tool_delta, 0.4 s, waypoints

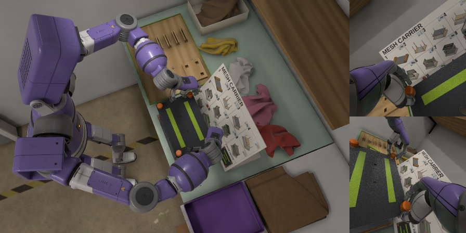R 96 1226 343, 0 100 -1, 30 1 95, 28, tips 15 26 124, 24 69 125, 6 68 126, -10 40 66. L 10 1224 568, 0 100 0, -93 0 -37, 28, tips 15 -25 124, 23 -68 125, 6 -68 125, -10 -41 66. Base. Camera 1414, -5 94 35, 100 5 0

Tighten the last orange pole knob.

R501502501499500454490t500505500i500496500m500493500r500500500 L499500500500499451490t500495500i500505500m500505500r500500500 B500500500
